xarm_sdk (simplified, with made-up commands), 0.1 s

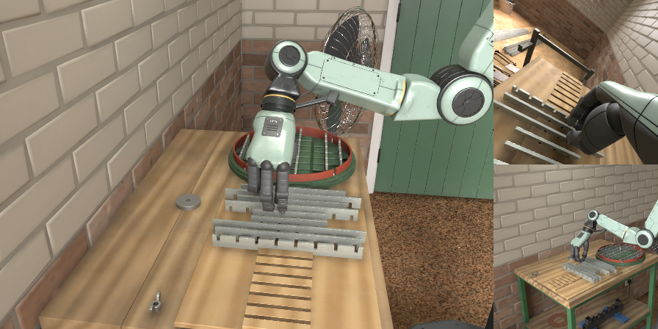R 601 22 78, 0 -1 -100, 43 90 -1, 7, tips 19 43 148, 31 69 149, 8 69 149, -14 48 80. Base. Camera 776 733 514, -14 -88 -44, -99 16 -1
arm.set_servo_cartesian([601.3, 22.4, 77.8, -179.7, 0.1, 154.6])
arm.set_gripper_position(55)
arm.move_thumb(19.0, 42.7, 148.5)
arm.move_index(30.7, 69.1, 149.4)
arm.move_middle(7.8, 69.5, 149.3)
arm.move_ring(-13.5, 48.5, 79.5)
base.move(0.0, 0.0, 0.0)

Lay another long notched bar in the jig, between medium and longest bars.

arm.set_servo_cartesian([611.9, 56.8, 70.9, -180.2, 0.0, 159.5])
arm.set_gripper_position(53)
arm.move_thumb(19.1, 42.8, 148.5)
arm.move_index(30.7, 68.5, 149.4)
arm.move_middle(7.8, 68.9, 149.3)
arm.move_ring(-13.5, 48.0, 78.9)
